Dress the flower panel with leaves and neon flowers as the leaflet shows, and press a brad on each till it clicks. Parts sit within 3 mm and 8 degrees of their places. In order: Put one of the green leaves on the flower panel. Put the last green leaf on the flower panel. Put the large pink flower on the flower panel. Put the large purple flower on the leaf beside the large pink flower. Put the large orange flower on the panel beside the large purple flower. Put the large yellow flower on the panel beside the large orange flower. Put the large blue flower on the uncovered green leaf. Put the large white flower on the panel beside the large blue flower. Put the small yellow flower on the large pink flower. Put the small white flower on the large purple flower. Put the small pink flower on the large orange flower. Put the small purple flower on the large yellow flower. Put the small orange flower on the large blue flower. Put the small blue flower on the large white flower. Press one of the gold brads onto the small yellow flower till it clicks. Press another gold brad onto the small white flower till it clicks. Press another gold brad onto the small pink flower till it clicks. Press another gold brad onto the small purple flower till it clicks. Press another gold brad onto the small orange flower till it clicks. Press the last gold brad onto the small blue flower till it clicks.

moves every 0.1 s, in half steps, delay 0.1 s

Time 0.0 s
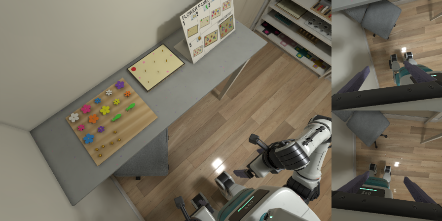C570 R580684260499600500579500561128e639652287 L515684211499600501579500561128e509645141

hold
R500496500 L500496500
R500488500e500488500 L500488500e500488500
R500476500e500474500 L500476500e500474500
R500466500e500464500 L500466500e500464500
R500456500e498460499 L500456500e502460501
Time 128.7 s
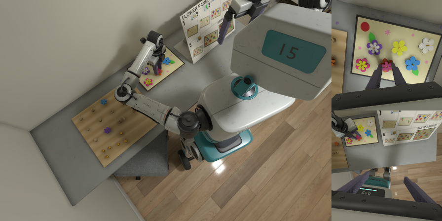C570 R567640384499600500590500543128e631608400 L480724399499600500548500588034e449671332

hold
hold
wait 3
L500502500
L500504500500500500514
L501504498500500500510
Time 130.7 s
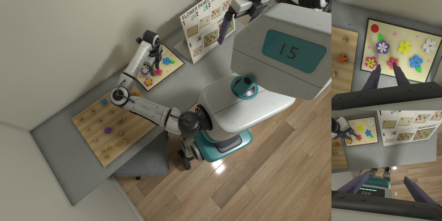C570 R567640384499600500590500543128e631608400 L473717389499600501546500589044e444665321

L437500408500494500500
L436500410498494499500
L434500409498496499500
L434500409498496499500
L434500409498494499500
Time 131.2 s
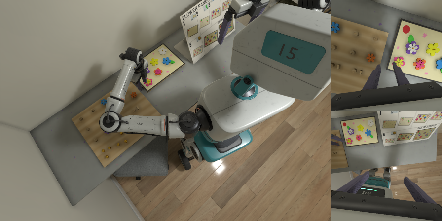C570 R567640384499600500590500543128e631608399 L457717367499600501543499590044e439665298

L436500410497494501500
L436502410497494501500
L436502410
L436500410500496500500
L436500410500494500500
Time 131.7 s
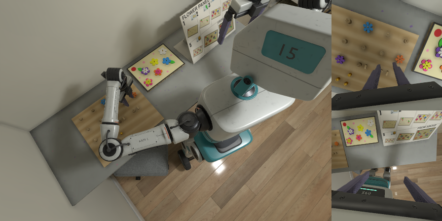C570 R567640384499600500590500543128e631608399 L440717342500600500538500592044e442664270

L435500412499494502500
L433498411497494501500
L433498411497494501500
L435500412500494500500
L442506421500496500500
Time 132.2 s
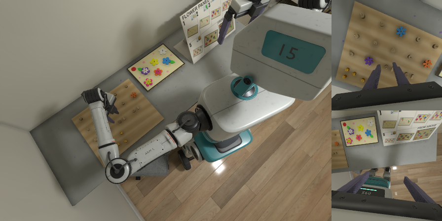C570 R567640384499600500590500543128e631608399 L422717318500600500533500594044e452661251

L452512434499496502500
L469518455497496501500
L482518475
L491512490499498502500
hold
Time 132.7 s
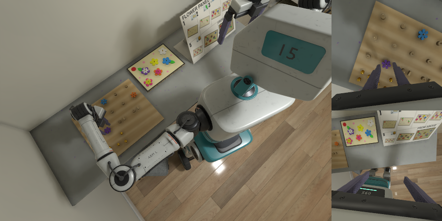C570 R567640384499600500590500543128e631608399 L412721305500600500530500595044e457659245

hold
hold
hold
L502514501e501506498
L503526499e501506498
L503526499
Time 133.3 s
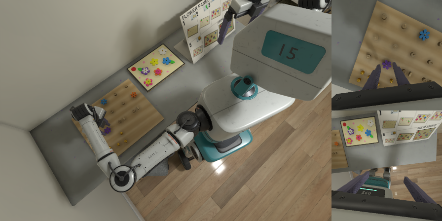C570 R567640384499600500590500543128e631608399 L412722304499600500530500595044e457659244

L500518500
L500510500
hold
L500502500
L500502500500500500481
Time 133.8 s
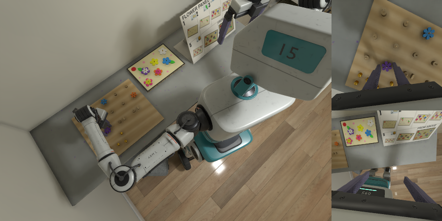C570 R567640384499600500590500543128e631608400 L412726304499600500530500595044e457659244

hold
hold
hold
hold
hold
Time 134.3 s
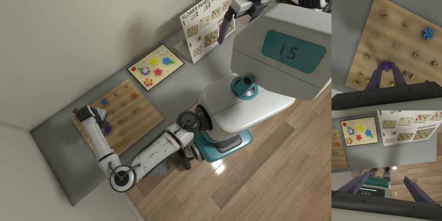C570 R567640384499600500590500543128e631608400 L412727304499600500530500595034e457659244

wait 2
L500480500
L502462505
L516460529500508500500
L532470557500516500500
L542484581500518500500
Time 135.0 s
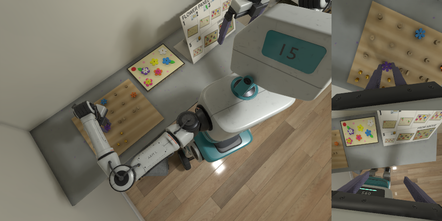C570 R567640384499600500590500543128e631608399 L416719311499600500535500594034e455659247

L548496592499518497500
L552500598501520498500
L555502597500520500500
L555500597500520500500
L552500598501520498500
